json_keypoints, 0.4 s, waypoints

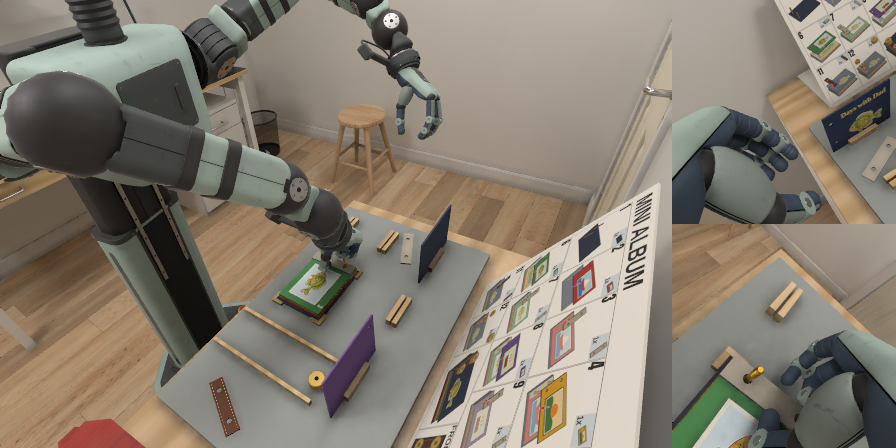R 460 -23 30, -20 -9 -97, 20 97 -13, 14, tips 14 20 91, 15 57 91, 5 37 57, -8 34 51. L 534 209 195, -7 -42 -91, -99 17 0, 30, tips 13 -18 104, 18 -60 105, 3 -60 105, -11 -61 102. Base. Camera 709 -464 534, -37 68 -63, 91 42 -8
{"right": {"points": [484.2, -12.5, 146.8, 456.2, -40.0, 32.1, 463.0, -6.6, 27.6], "thumb": [13.9, 19.8, 90.9], "index": [14.7, 57.0, 91.3], "middle": [5.4, 36.7, 57.1], "ring": [-8.2, 34.5, 50.9]}, "left": {"points": [542.8, 259.0, 303.7, 509.7, 213.0, 195.1, 558.8, 204.7, 195.1], "thumb": [12.9, -18.1, 104.2], "index": [17.7, -60.4, 105.4], "middle": [3.2, -60.5, 105.5], "ring": [-10.9, -61.1, 102.3]}, "base": [0.0, 0.0, 0.000]}

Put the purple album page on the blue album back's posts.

{"right": {"points": [484.4, -11.3, 150.7, 456.1, -40.6, 36.3, 463.7, -3.5, 31.3], "thumb": [13.8, 17.0, 90.9], "index": [13.7, 60.9, 91.3], "middle": [5.4, 36.5, 62.1], "ring": [-8.2, 33.9, 55.4]}, "left": {"points": [543.8, 250.2, 301.9, 510.6, 204.2, 193.2, 559.8, 195.9, 193.1], "thumb": [13.0, -17.9, 104.2], "index": [17.7, -59.6, 105.4], "middle": [2.9, -61.1, 105.4], "ring": [-10.9, -60.2, 102.3]}, "base": [0.0, 0.1, 0.000]}
